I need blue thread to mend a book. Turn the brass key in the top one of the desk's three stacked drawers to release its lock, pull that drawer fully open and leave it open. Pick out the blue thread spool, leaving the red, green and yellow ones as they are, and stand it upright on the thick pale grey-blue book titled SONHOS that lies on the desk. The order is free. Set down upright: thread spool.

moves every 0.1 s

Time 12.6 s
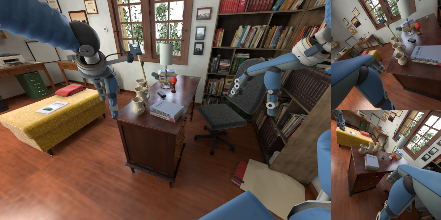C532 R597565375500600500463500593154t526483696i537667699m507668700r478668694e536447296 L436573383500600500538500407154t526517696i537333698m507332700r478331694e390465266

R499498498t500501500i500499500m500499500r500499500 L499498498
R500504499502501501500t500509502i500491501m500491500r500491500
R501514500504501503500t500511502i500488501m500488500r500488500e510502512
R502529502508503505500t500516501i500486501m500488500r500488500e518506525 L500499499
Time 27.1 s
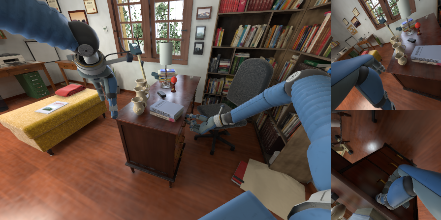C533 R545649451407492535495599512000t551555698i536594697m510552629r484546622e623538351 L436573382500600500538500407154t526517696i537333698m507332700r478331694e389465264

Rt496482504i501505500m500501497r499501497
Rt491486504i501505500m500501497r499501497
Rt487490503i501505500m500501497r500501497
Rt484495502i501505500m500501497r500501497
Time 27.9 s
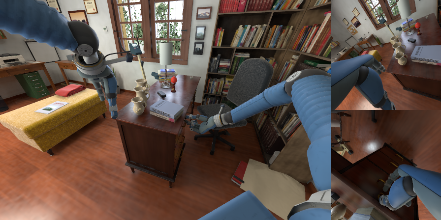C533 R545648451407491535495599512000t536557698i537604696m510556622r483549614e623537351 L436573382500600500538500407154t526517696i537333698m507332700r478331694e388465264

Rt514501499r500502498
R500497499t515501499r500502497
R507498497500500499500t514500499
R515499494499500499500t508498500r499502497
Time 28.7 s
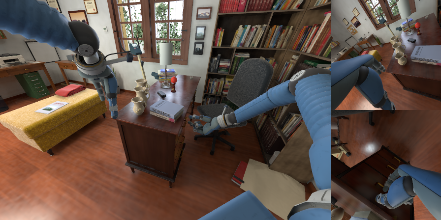C533 R551650449407494535497600509000t549555698i537604697m510556622r482553608e624536350 L436573382500600500538500407154t526517696i537333698m507332700r478331694e389465265

R498530500494500498500t495501500i500498501
R488527504495500498500i500501501
R481519506496500498500t498500500i500502502
R477511507t499500500i500502501
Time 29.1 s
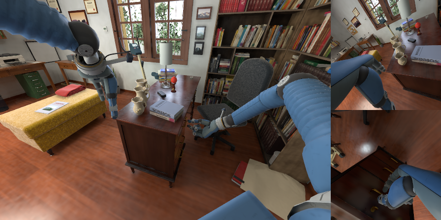C533 R550660449406498535498600502000t541556699i537602698m510556622r482553608e618542354 L436573382500600500538500407154t526517696i537333698m507332700r478331694e389465264

R477505506498501498500i500502501
R481501505
R488500503
hold
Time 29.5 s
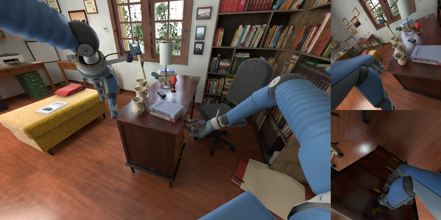C533 R544662451406500535500600500000t541556699i537603699m510556622r482553608e613543356 L436573382500600500538500407154t526517696i537333698m507332700r478331694e389465264

hold
hold
hold
Rt496507499i501493499
hold
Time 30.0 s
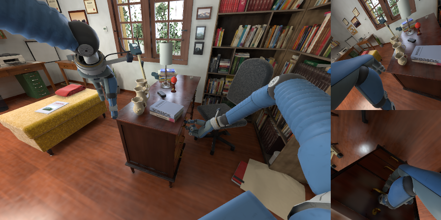C533 R543662452407500536500600500000t539559698i538600699m510556622r482553608e613543357 L436573382500600500538500407154t526517696i537333698m507332700r478331694e389465264

Rt497506499i500493499
Rt498504499i500493499
R500498498t498506498i500493499
Rt500509497i500492498
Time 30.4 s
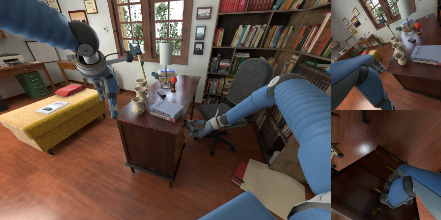C533 R543662452407500536500600500000t537562698i538593698m510556622r482553608e613542357 L436573382500600500538500407154t526517696i537333698m507332700r478331694e389465264

Rt502510497i499491497
Rt502512497
Rt502513496
Rt502514496
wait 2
R508498495
R518498492
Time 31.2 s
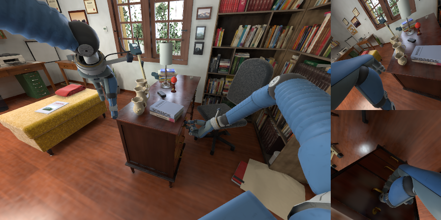C533 R544662452407500536500600500000t538563698i538594698m510556622r482553608e613542356 L436573382500600500538500407154t526517696i537333698m507332700r478331694e389465264

R534499486
R547499481
R557499478
R563499475
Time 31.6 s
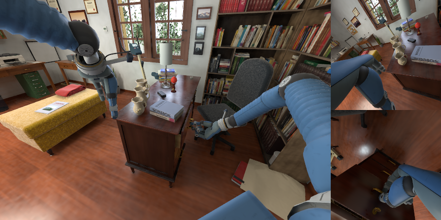C533 R557662447407500536500600500000t538563698i538594698m510556622r482553608e620541353 L436573382500600500538500407154t526517696i537333698m507332700r478331694e389465265

R565499474
R567499474
R567499474
R567499473
